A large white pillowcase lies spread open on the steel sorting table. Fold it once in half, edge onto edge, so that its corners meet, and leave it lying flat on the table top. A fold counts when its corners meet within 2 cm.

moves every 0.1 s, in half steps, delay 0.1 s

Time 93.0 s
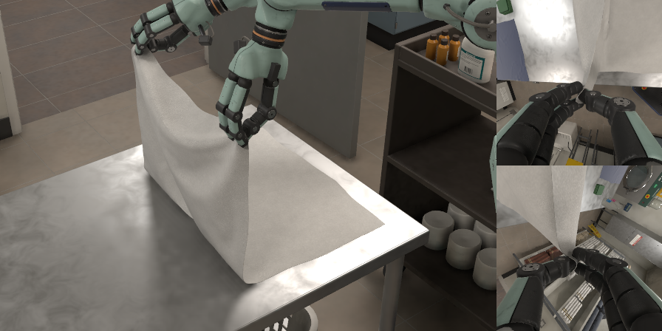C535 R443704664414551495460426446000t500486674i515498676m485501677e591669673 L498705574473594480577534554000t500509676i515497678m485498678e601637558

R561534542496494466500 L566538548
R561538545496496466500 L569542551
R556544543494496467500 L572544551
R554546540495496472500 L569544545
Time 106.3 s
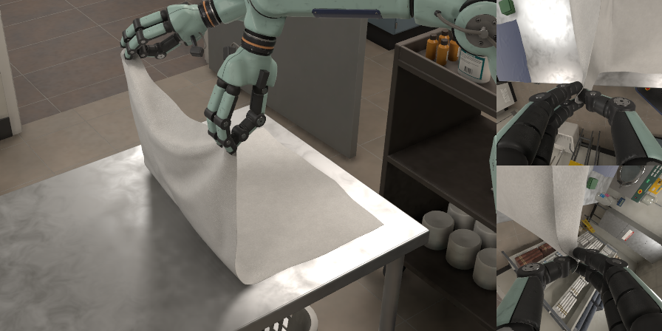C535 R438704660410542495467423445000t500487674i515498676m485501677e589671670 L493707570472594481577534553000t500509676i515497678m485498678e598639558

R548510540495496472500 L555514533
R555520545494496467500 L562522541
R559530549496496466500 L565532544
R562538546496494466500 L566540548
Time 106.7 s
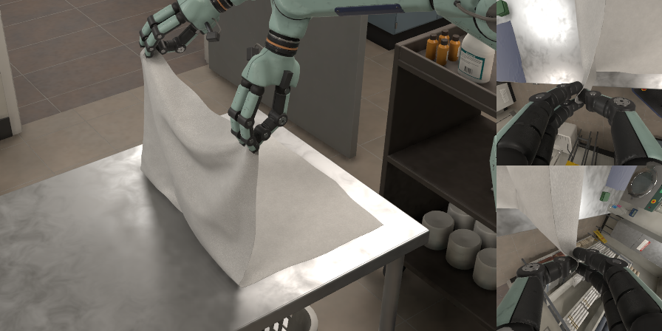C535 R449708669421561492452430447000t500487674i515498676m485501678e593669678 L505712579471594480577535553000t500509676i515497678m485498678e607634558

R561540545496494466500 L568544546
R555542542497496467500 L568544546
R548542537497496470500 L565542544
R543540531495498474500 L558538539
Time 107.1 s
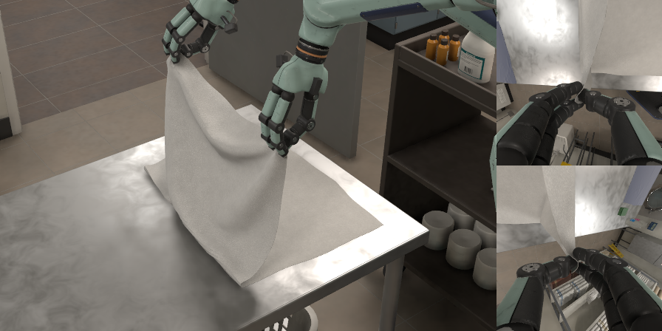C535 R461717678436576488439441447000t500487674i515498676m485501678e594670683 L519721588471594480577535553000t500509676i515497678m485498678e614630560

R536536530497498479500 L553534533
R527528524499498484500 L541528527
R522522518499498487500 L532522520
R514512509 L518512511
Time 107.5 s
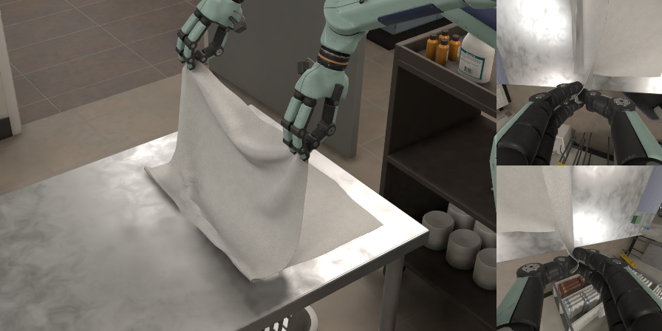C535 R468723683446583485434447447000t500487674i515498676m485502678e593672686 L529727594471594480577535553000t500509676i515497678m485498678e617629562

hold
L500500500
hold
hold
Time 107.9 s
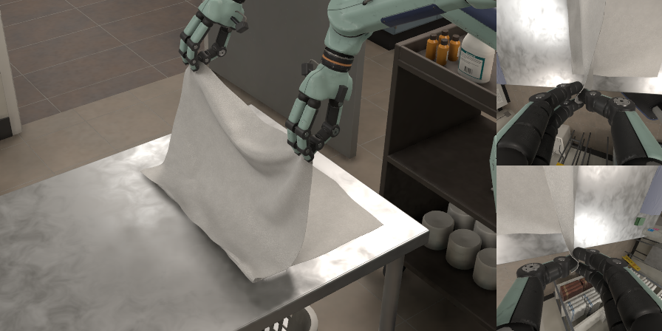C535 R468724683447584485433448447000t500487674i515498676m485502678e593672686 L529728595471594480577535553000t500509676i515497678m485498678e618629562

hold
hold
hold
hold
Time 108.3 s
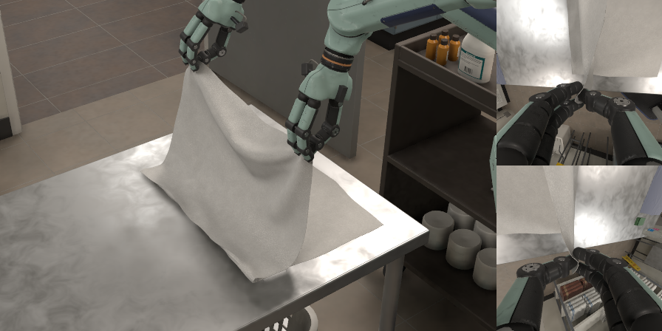C535 R468724683447584485433448447000t500487674i515498676m485502678e593672686 L529728595471594481577535553000t500509676i515497678m485498678e618629562

hold
hold
hold
hold
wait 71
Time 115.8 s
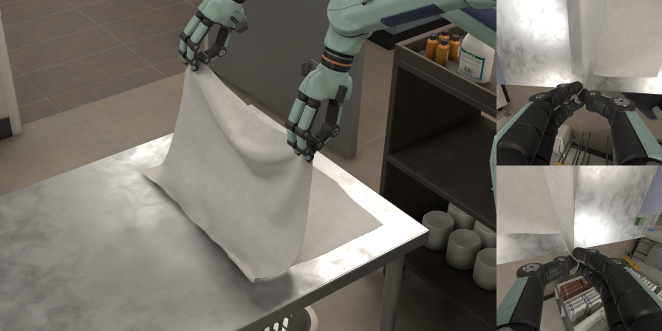C535 R468724683447584485433448447000t500487674i515498676m485502678e593672686 L529728595471594481577535553000t500509676i515497678m485498678e618629562

hold
hold
hold
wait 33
R493492493501500504500 L488488492
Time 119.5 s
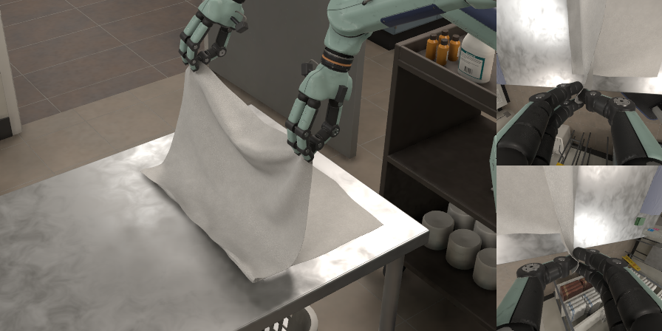C535 R468724683447584485433448447000t500487674i515498676m485502678e593672686 L529728595471594481577535553000t500509676i515497678m485498678e618629562

R484484485503502509500 L474474483
R473474473502502514500 L461460473
R464466468502502517500 L452450466501498499500
R460462466502502520500 L446444463
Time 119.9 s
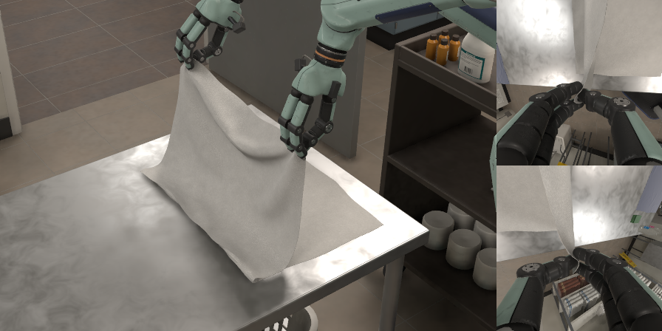C535 R465721680442581487436445447000t500487674i515498676m485502678e593671684 L524723592471594481577535553000t500509676i515497678m485498678e616629561

R459464467503502521500 L444446460
R463468469503502521500 L442452458
R464472470502502520500 L439458458
R466478472502502517500 L441464460
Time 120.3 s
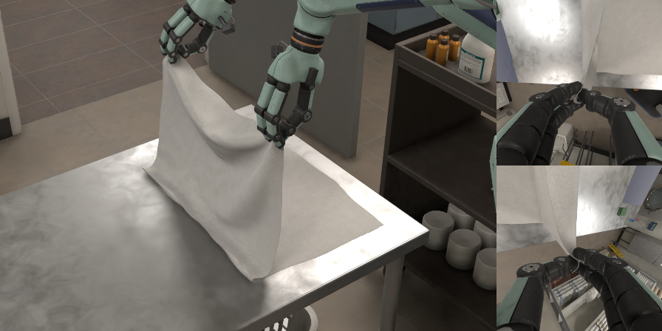C535 R455713672430571489444437446000t500487674i515498676m485502678e592670679 L511710582472594481577533554000t500509676i515497678m485499678e609632558

R467484473501502516500 L443470462
R471486475502502514500 L446476465
R477488478502502514500 L449482465
R480490481501502513500 L450492467
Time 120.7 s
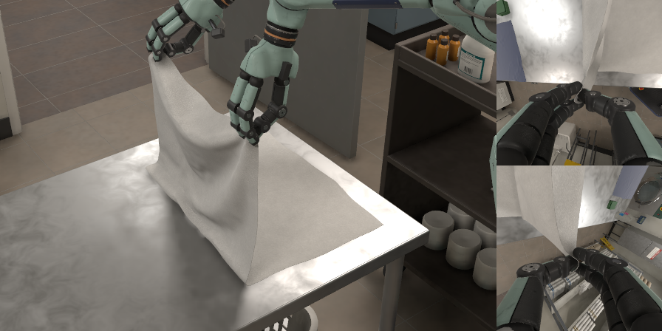C535 R449709668423564491450432446000t500487674i515498676m485502678e591671676 L500705575473594481577533554000t500509676i515497678m485499678e603636558

R484494482502502511500 L453504470
R488498484501502510500 L457512471
R491500487500500508500 L463514475
R495500494 L477518484
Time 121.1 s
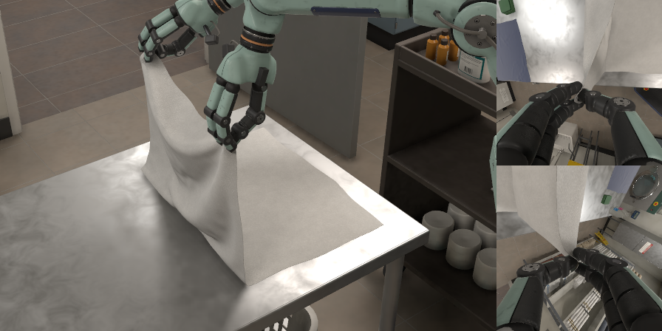C535 R445708663418557493455429446000t500487674i515498676m485502678e591670674 L489705568473594481577533554000t500508676i515497678m485499678e593643558

R500502500 L493524495
R507504507500500497500 L512522508
R512504513500500494500 L530518518
R516506518499500490500 L543514529
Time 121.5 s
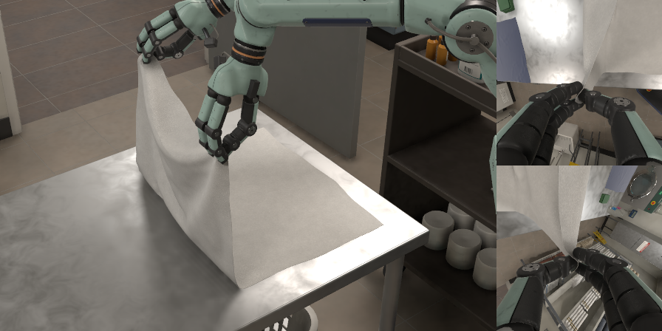C535 R445709664418557493455429446000t500487674i515498676m485502678e591670675 L489710568472594481577534554000t500508676i515497678m485499678e595642558

R522508521499498490500 L550514536
R525512524499498487500 L554516537
R530512524498498486500 L559520540499500499500
R534514525496498481500 L563524542
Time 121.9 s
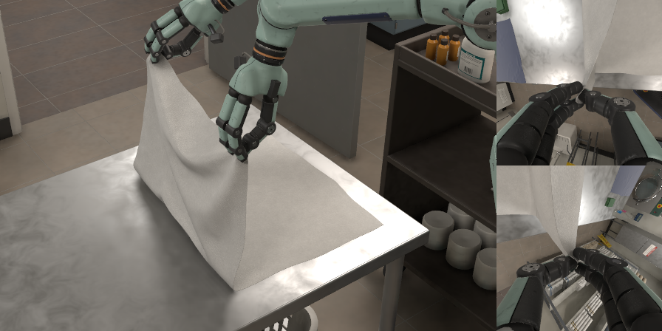C535 R449711668422562492451431446000t500487674i515498676m485502678e592669677 L498713574472594481577534554000t500508676i515497678m485499678e601637558

R541518530497498479500 L568530544
R543524534498498477500 L569534545
R541530536498496477500 L569536545
R540538534497496476500 L566538545
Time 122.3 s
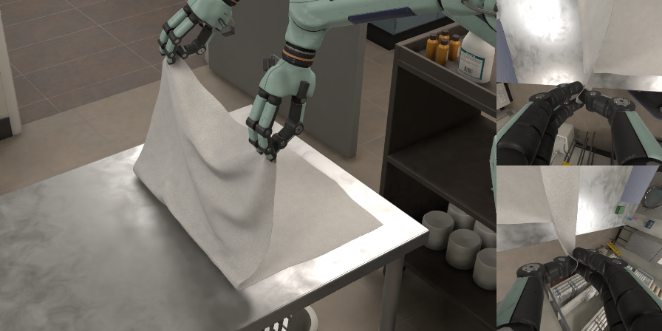C535 R459715675433574489441439447000t500487674i515498676m485502678e594669682 L514720584472594480577534554000t500508676i515497678m485499678e611632560

R537540531498498477500 L559538543
R532534525498498480500 L548532534
R525524521498498486500 L536524524
R514514512 L519514512
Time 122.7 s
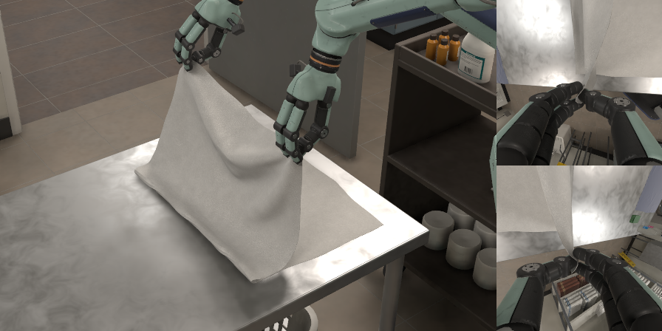C535 R466723681445582486434447447000t500487674i515498676m485502678e593672685 L525728593472594480577534554000t500508676i515497678m485499678e616630563

hold
L501500499
hold
hold
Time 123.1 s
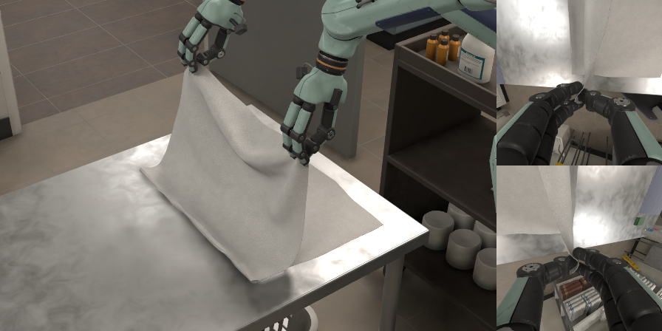C535 R467724682447583485433448447000t500487674i515498676m485502678e593672685 L527729593472594480577534554000t500508676i515497678m485499678e616630563

hold
hold
hold
hold
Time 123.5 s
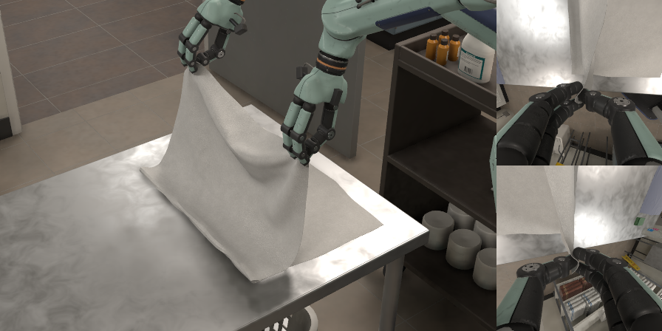C535 R467724682447583485433448447000t500487674i515498676m485502678e593672685 L527729593472594480577534554000t500508676i515497678m485499678e616630563

hold
hold
hold
hold
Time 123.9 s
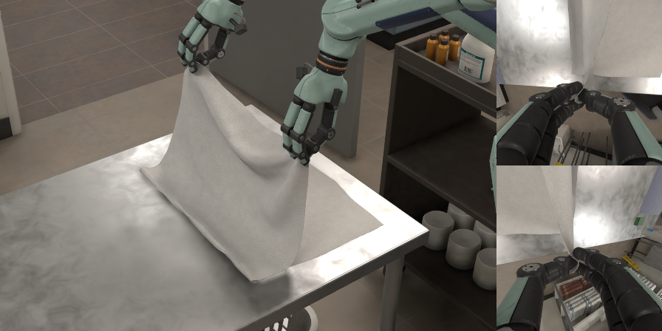C535 R467724682447583485433448447000t500487674i515498676m485502678e593672685 L527729593472594480577534554000t500508676i515497678m485499678e616630563

hold
hold
hold
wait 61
R511514509500500497500 L511508506
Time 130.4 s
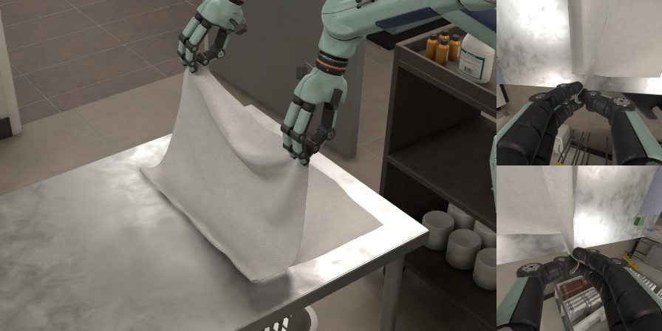C535 R467724682447583485433448447000t500487674i515498676m485502678e593672685 L527729593472594480577534554000t500508676i515497678m485499678e616630563

R523528519497498494500 L524520514499500501500
R536540532496498493500 L534530525498498504500
R542548540495498491500 L544536533497498506500
R548558543495496488500 L552540536496500504500
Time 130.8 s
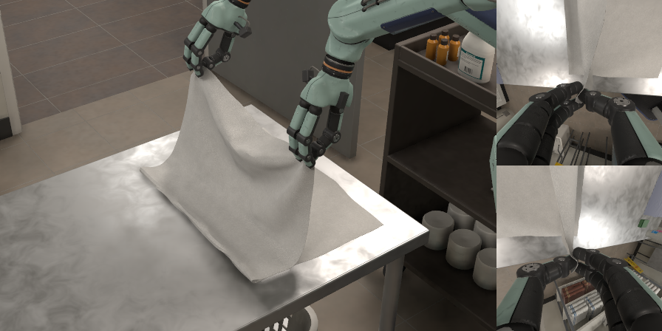C535 R472730685449585484432449447000t500487674i515498676m485502678e595671689 L531733596471594480576535554000t500508676i515497678m485499678e618630565

R552562544495496488500 L555544536497500503500
R555566545495496488500 L557552538498500504500
R555568542496498490500 L557556538498498504500
R554566540495498491500e525510548 L554564540497498503500
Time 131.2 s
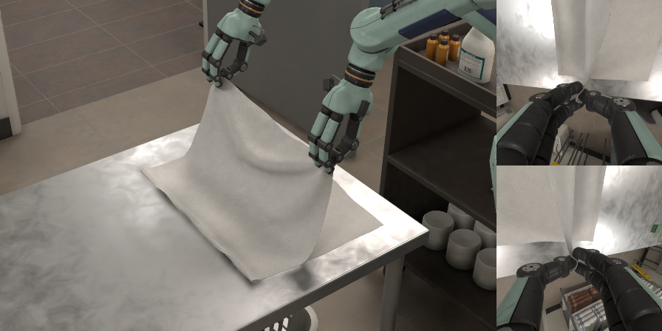C535 R484745696457588479429453447000t500487674i515498676m485502678e602672701 L544744605468592477575540553000t500508676i515497678m485499678e624630575

R554564540496498493500e527510546 L551570540497500503500
R552568542497498491500e522516542 L551572537
R549566542497498491500e518518538 L551568532500500503500
R545564537497498494500 L547564527
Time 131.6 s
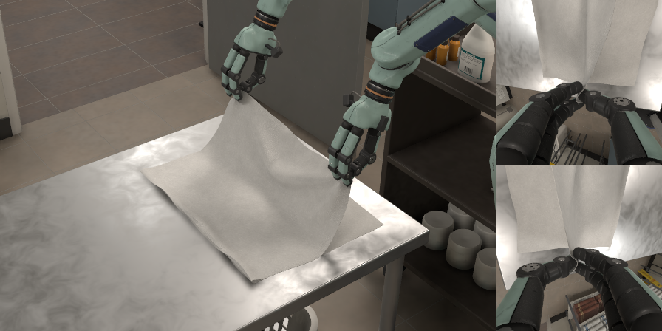C535 R495759704463590477427456447000t500487674i515498676m485502678e607674710 L555759613466591475574542553000t500508676i515497678m485499678e627635588

R541562533497498497500 L541564527499500501500
R534560528 L537562525
R529556525500500497500 L534558525
R526554522500500497500 L530554521
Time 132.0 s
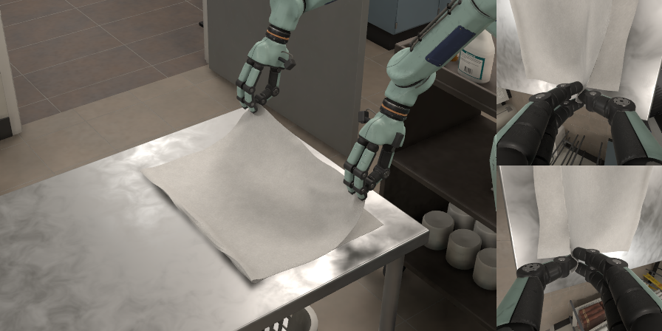C535 R503771710464590475427456447000t500487674i515498676m485502678e610677716 L563770618465590474573544553000t500508676i515497678m485499678e629640597

R525550518 L528552518
R522544515 L524544514
R519538512 L518538508
R515530510 L513532505
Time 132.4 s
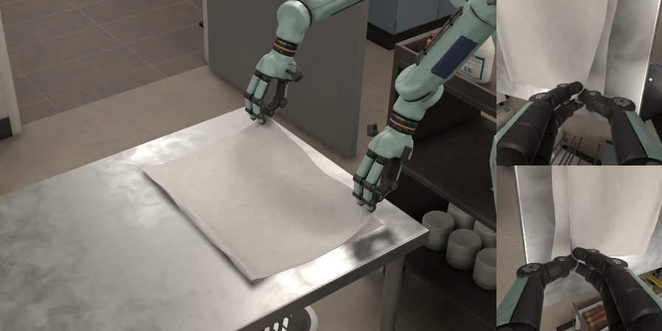C535 R509782715465590475426457447000t500487674i515498676m485502678e612682720 L569782622465590474573544553000t500508676i515497678m485499678e632647607

R511526506 L508528503
R508520506 L507520505
R504516504 L506514503
R501508501
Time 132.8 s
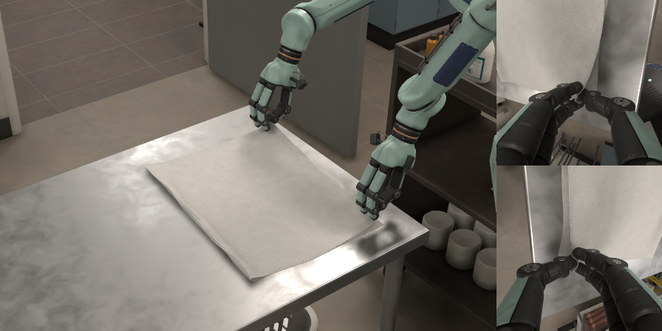C535 R511788716466590475426457447000t500487674i515498676m485502678e613684722 L571788623465590474573543553000t500508676i515497678m485499678e632650610

hold
L500500500
hold
hold
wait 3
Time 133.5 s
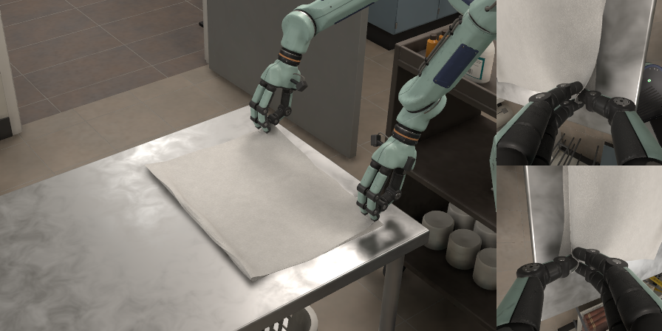C535 R511788716466590475426457447000t500487674i515498676m485502678e613684722 L571788623465590474573543553000t500508676i515497678m485499678e632651610

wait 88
R500498500 L500498500t500478488
R501494501t500507496i500500498m500496495 L499496499t500491494i500505496m500504496
R500494500t500483502i500521503m500524501 L499494499t500518501i500481501m500476502
R499494499t500466503i500546503m500541501 L500494500t500537501i500463501m500458501
R499494499t500464504i500543503m500540502 L501492501t500538503i500454501m500459502
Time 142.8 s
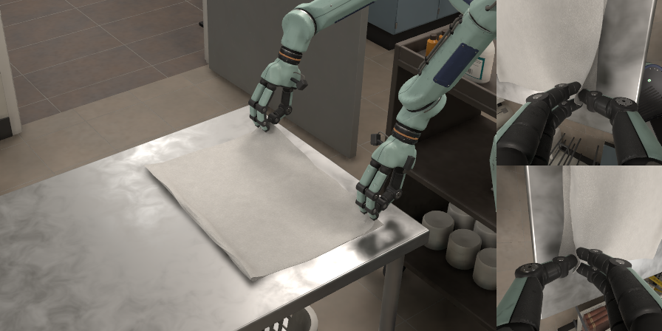C535 R511787716466590475426457447022t500473676i515516678m485519678e613683722 L571787623465590474573543553018t500523677i515483679m485481679e632650610

R500494500t500474501i500528501 L501492501t500530500i500467500m500475500
R501494501i500517499m500516499 L503494500i500482499m500484499
R503496503t500492499 L503496500t500507499
R504496504 L503494503
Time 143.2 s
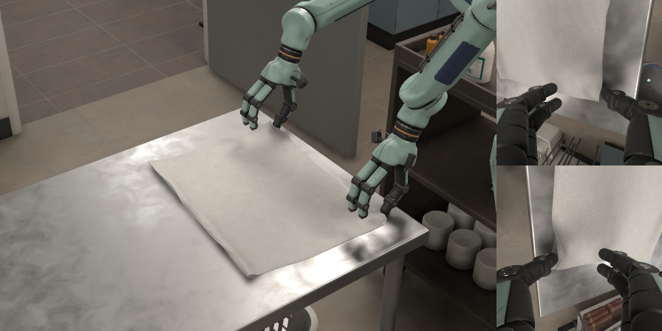C535 R511786717466590475426457447076t500449677i515548679m485548678e613683722 L571786623465590474573543553078t500552677i515450679m485452678e632649609

R507494507t500496500 L507494505
R510492507t500498500 L511492506
R514488509t500501500 L515488508
R518480511t500502500 L519480512
